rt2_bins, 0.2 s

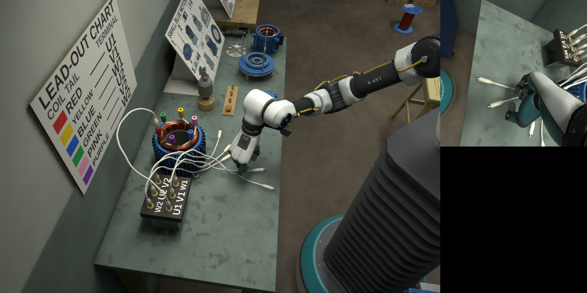R 424 -365 48, -28 -8 -96, 90 34 -29, 11, tips 17 29 107, 17 66 108, 6 44 74, -10 40 66, -22 39 60. Base. Camera 834 143 911, -33 -55 -77, -86 51 0

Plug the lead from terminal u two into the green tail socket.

0 129 117 129 118 125 103 225 128 128 128 128 128 128 128 128 128 128 128 128 128 128 128 128 128 128
